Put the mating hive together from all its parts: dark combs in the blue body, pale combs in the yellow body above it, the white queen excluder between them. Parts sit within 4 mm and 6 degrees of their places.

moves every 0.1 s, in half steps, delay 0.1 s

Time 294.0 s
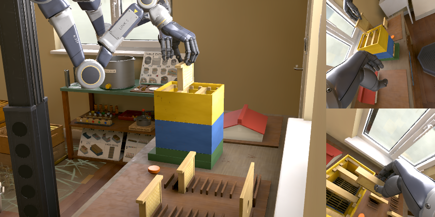C516 R520548578507599509595496469015t516531625i521561626m504561626r488559622l472557609e442554559 L503559678500600499486501599033t515477625i521429625m504429625r488429621l473427609e433538712

R513502569
R517510558
R515516546
R510516533502498500500
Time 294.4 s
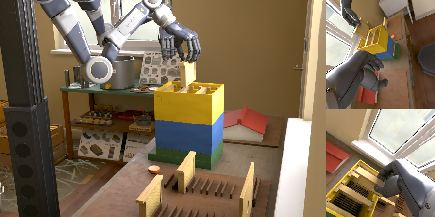C516 R524549591507599508595496469015t515531625i521561626m504561626r488560622l472557609e445552562 L503559679500600499486501599033t515477625i521429625m504429625r488429621l473427609e433538712

R506512521
R502506510
hold
R498498498
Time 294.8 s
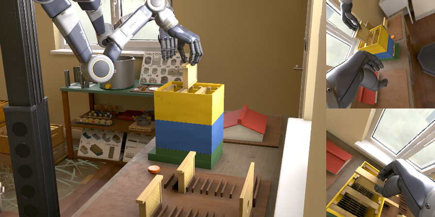C516 R526552595507599509595496470015t515531625i521561626m504561626r488560622l472557609e446551564 L502559678500600499486501599033t515477625i521429625m504429625r488429621l473427609e433538712

hold
R498498498500502500500
R498504498
R496514499498504500500
R496522499496506501500
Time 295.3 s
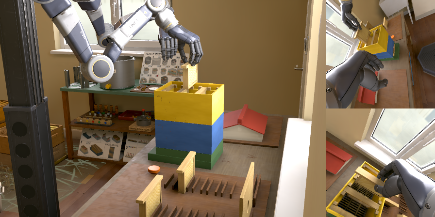C516 R526553595507599508595496468015t515531625i521561626m504561626r488560622l472557609e445551564 L503559678500600499486501599033t515477625i521429625m504429625r488429621l473427609e433538712

R496528499496506499500
R496530499
R498530498500502500500
R497532496
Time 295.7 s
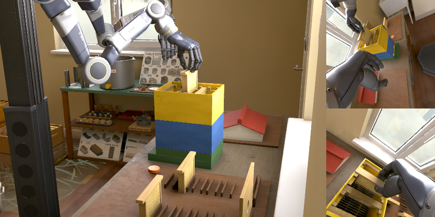C516 R525560595507600506594496465015t515531625i521561626m504561626r488560622l472557609e442553563 L502559678500600499486501599033t515477625i521429625m504429625r488429621l473427609e433538712

R498534498
R498534498
R496532499
R496528499
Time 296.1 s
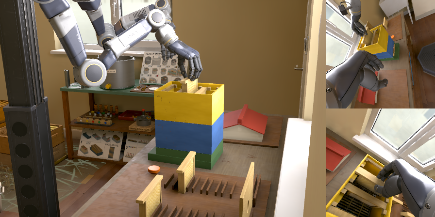C516 R525568595507600506594496465015t515531625i521561626m504561626r488560622l472557609e439555562 L503559678500600499486501599033t515477625i521429625m504429625r488429621l473427609e433538712

R496524499
R497516496
R499512496
hold
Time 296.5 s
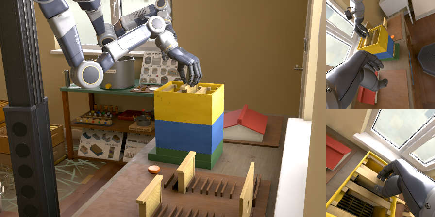C516 R525572595507600506594496465015t515531625i521561626m504561626r488560622l472557609e437555562 L503559678500600499486501599033t515477625i521429625m504429625r488429621l473427609e433538712

hold
hold
R496502499
R496506499
R497510496500498500500
